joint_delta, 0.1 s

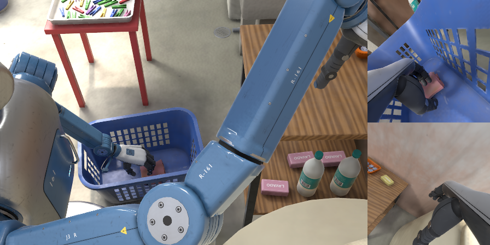R joints 111 4 -62 52 61 -101 41, 862 24 1228, 0 0 -100, 100 0 0, 136, tips 21 -16 175, 30 148 177, 6 149 178, -18 150 173, -40 147 146. L joints -33 33 -13 68 40 11 -3, 231 524 67, 10 1 -100, -99 -5 -10, 56, tips 21 -28 177, 30 -105 178, 6 -106 178, -18 -106 172, -39 -109 155. Torso joints 134. Camera 538 -541 1830, -4 62 -79, 100 1 -5

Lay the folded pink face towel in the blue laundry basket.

Ri500500500r500500500 L477495552558505440484499t500500500i500500500m500500500r500500500l500500500
